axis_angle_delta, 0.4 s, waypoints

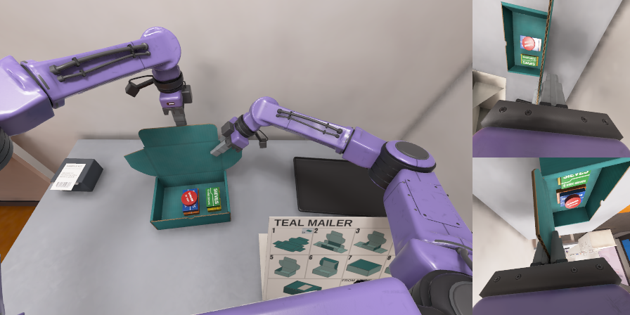R 564 -13 201, 2 71 -71, -100 4 0, 7. L 589 77 315, 0 0 -100, 100 -4 0, 0. Base. Head -9 53. Camera 123 -12 739, 59 -9 -80, -16 -99 0

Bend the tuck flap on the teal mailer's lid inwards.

right position: 0.0 0.0 0.0; rotation: -0.20 -0.26 0.95 0.8; gripper: 0.0
left position: -2.1 0.0 -0.3; rotation: -0.08 0.15 0.99 0.5
base: 0.0 0.0 0.0
